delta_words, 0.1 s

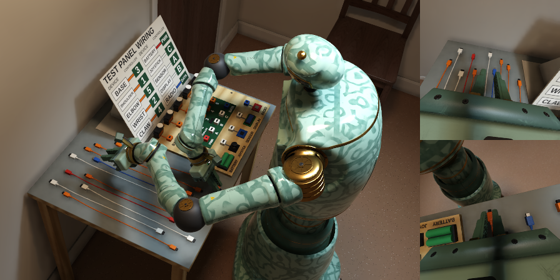R 148 1399 996, 51 83 -24, -43 0 -90, 12. L -222 1326 1044, -74 57 36, 45 2 89, 19. Base. Camera 1433, 7 76 65, 100 -9 0

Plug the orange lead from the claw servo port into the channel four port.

R right 1 up 9 near 1 tipaway 4 tipleft 9 close 11 L right 12 down 12 away 38
